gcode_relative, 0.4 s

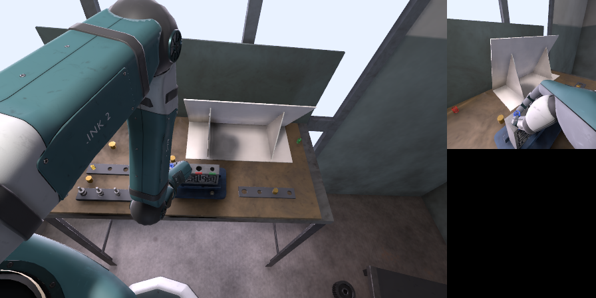R 488 29 978, 49 51 -71, 72 -70 0, 1, tips 15 36 124, 16 60 125, 7 44 63. Base. Camera 123 -174 1638, 59 8 -80, 25 -96 9

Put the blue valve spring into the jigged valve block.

G91 G1 X0.1 Y0.1 Z3.6 A0.0 B0.0 C0.0 S6.9
M100 (thumb) -1.1 -13.9 3.3
M100 (index) -1.9 13.6 3.7
